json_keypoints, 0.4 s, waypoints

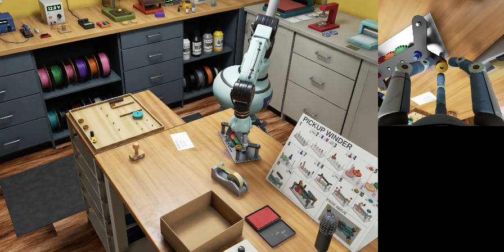R 112 -612 884, 1 1 -100, -22 -97 -1, 34, tips 0 -25 147, 22 13 146, -22 13 147. Base. Camera 527 -1807 1824, -40 73 -56, 88 48 1
{"arm": {"points": [111.5, -613.5, 1004.4, 118.5, -585.8, 884.8, 106.3, -638.9, 884.1], "thumb": [0.0, -25.0, 146.9], "index": [21.8, 13.2, 146.5], "middle": [-21.9, 12.5, 146.9]}, "base": [0.0, 0.0, 0.000]}

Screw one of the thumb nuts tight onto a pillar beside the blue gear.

{"arm": {"points": [109.3, -621.1, 1003.6, 118.2, -586.0, 886.0, 106.1, -638.8, 881.9], "thumb": [0.0, -24.4, 146.3], "index": [21.5, 12.9, 146.3], "middle": [-21.8, 12.8, 146.6]}, "base": [-0.3, 0.4, 0.000]}
